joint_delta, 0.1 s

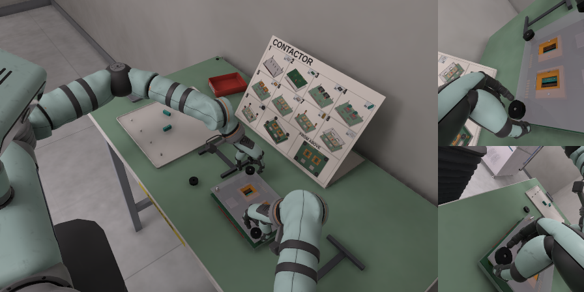R joints 71 57 -52 88 139 -92 -34, 513 -155 920, -1 0 -100, -22 98 0, 21, tips 13 16 105, 13 62 106, 5 36 62. L joints 92 42 -78 80 94 -55 33, 615 21 917, 0 0 -100, -71 70 0, 27, tips 13 -12 105, 12 -66 106, 6 -36 62. Torso joints 205. Base. Camera 211 -488 1647, 36 61 -70, 86 -51 0

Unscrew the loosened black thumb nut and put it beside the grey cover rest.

R471543508575401624611500t500500500i500499500m500500500 L500500500500500500500501t500500500i500501500m500500500 B500500500
